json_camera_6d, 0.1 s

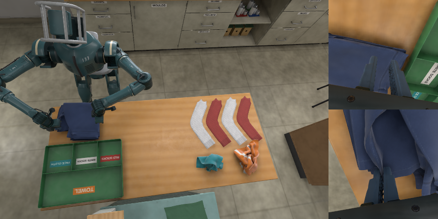R -734 130 1260, -1 38 93, 99 -11 6, 4. L -418 64 1187, -25 39 89, 12 92 -37, 22. Base. Camera 1323, 8 -38 -92
{"right": {"position": [-0.734, 0.130, 1.260], "rotation": [-0.121, -0.919, 0.375, 0.993, -0.107, 0.058], "gripper": 0.004}, "left": {"position": [-0.418, 0.064, 1.187], "rotation": [0.961, -0.011, 0.277, 0.118, 0.921, -0.372], "gripper": 0.022}, "base": [0.000, 0.000, 0.000]}

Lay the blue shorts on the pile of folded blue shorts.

{"right": {"position": [-0.744, 0.128, 1.257], "rotation": [-0.110, -0.921, 0.373, 0.992, -0.125, -0.016], "gripper": 0.006}, "left": {"position": [-0.418, 0.064, 1.187], "rotation": [0.961, -0.012, 0.277, 0.118, 0.921, -0.372], "gripper": 0.022}, "base": [0.000, 0.000, 0.000]}
